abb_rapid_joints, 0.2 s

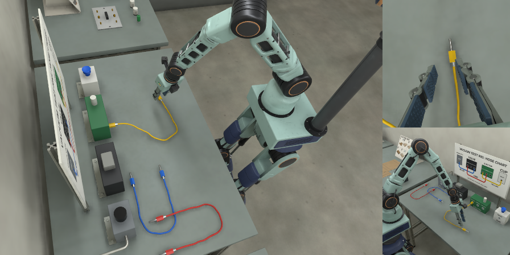R joints -3 39 -27 121 11 10 38, 453 -231 74, 14 -31 -94, -91 -41 0, 39. Torso joints 416. Camera 642 589 1061, -24 -52 -82, -96 24 13
MoveAbsJ [-2.7,39.0,-27.3,120.8,11.1,9.9,38.1], vmax, fine, tool0;
g_MoveTo 38.5;
Set_torso [415.9];

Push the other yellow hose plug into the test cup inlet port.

MoveAbsJ [-2.8,39.8,-28.3,121.7,12.6,9.4,40.0], vmax, fine, tool0;
